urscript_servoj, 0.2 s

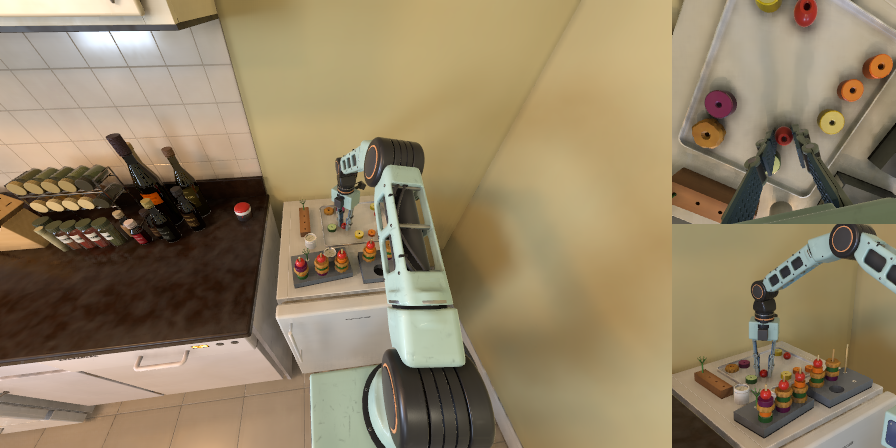R joints 6 63 12 65 -14 53 54, 664 10 30, 0 0 -100, -71 -70 0, 27. Torso joints 430. Base. Camera 0 126 718, 69 -8 -72, -12 -99 0
servoj([0.0961, 1.0919, 0.2125, 1.1393, -0.2368, 0.9314, 0.9389])
rq_move(205)
set_torso([0.430])
set_base([0.000, 0.000, 0.0000])

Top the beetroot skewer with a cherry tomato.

servoj([0.0984, 1.0665, 0.2139, 1.1503, -0.2327, 0.9452, 0.9369])
rq_move(212)
